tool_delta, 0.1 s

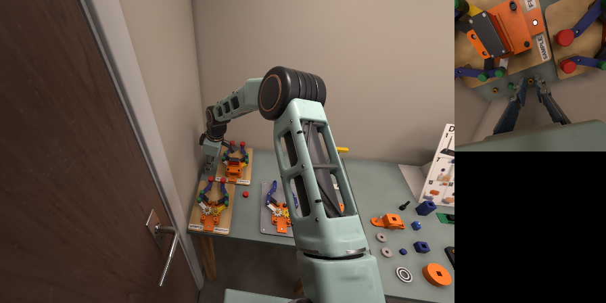R -75 711 587, -17 99 4, -23 0 -97, 21. Base. Camera 1536, 0 73 69, 100 0 0

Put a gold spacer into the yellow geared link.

R500500500500500501500 B500500500
